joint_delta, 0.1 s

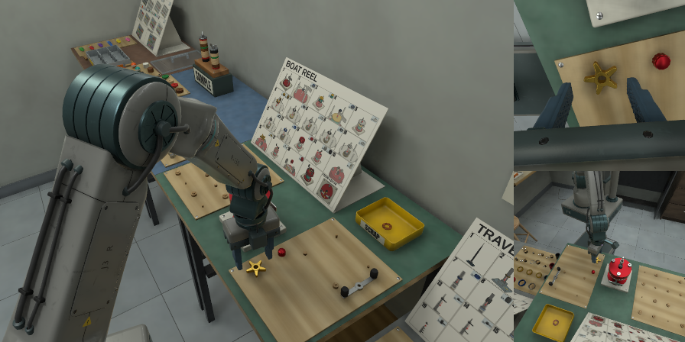R joints -38 32 3 112 -3 36 -51, 414 305 42, -1 0 -100, 100 7 -1, 61. Torso joints 481. Camera 266 -257 731, 23 76 -61, 94 -33 -5

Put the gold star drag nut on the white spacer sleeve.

R499522499503498475505500
